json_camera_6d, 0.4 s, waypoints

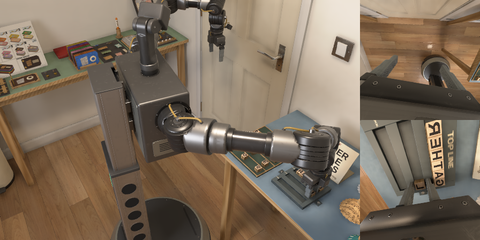R 514 281 1280, 4 78 63, 85 -36 39, 31. L 193 -353 1760, 4 78 63, 36 58 -73, 110. Base. Camera 1070, -4 -77 -63
{"right": {"position": [0.514, 0.281, 1.280], "rotation": [-0.527, -0.515, 0.676, 0.848, -0.360, 0.388], "gripper": 0.031}, "left": {"position": [0.193, -0.353, 1.760], "rotation": [0.934, -0.254, 0.253, 0.356, 0.579, -0.734], "gripper": 0.110}, "base": [0.000, 0.000, 0.000]}

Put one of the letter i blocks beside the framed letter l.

{"right": {"position": [0.513, 0.260, 1.266], "rotation": [-0.527, -0.515, 0.676, 0.849, -0.360, 0.387], "gripper": 0.031}, "left": {"position": [0.193, -0.353, 1.760], "rotation": [0.934, -0.254, 0.253, 0.356, 0.579, -0.734], "gripper": 0.110}, "base": [0.000, 0.000, 0.000]}
